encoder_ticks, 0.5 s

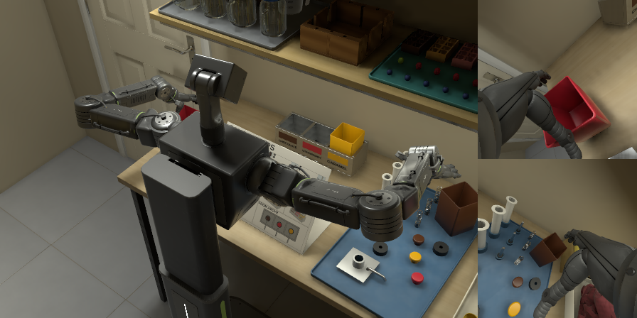R joints 32 111 -38 112 85 -46 34, 428 -499 254, 0 0 -100, 97 -26 0, 81, tips 12 -31 88, 17 110 90, 3 110 91, -11 111 87, -26 105 70. L joints 97 106 -109 117 72 -44 17, 395 471 139, 0 0 -100, -100 -1 0, 81, tips 13 31 89, 18 -110 90, 4 -111 91, -10 -111 88, -26 -104 71. Torso joints 777. Base. Camera -767 -805 1391, 56 50 -66, 62 -78 -6
2409,3307,1614,3327,3012,1520,2431,81,12,-31,88,17,110,90,3,110,91,-11,111,87,-26,105,70,3146,3259,812,3380,2873,1547,2243,81,13,31,89,18,-110,90,4,-111,91,-10,-111,88,-26,-104,71,777,0,0,2048

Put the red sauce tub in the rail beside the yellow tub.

2409,3307,1614,3327,3012,1520,2431,81,12,-31,89,17,110,90,3,110,91,-11,111,88,-25,105,70,3135,3254,796,3375,2857,1572,2253,81,13,32,89,18,-110,90,4,-111,91,-10,-111,88,-26,-105,70,777,0,0,2048
